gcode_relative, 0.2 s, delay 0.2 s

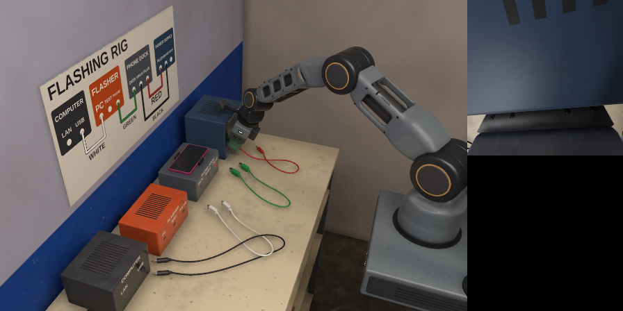R 639 -236 52, 38 1 -92, 1 -100 -1, 10. Base. Camera 207 938 871, 29 -77 -57, -94 -35 0

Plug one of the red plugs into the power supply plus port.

G91 G1 X-3.8 Y0.1 Z0.0 A0.0 B0.0 C0.0 S0.2
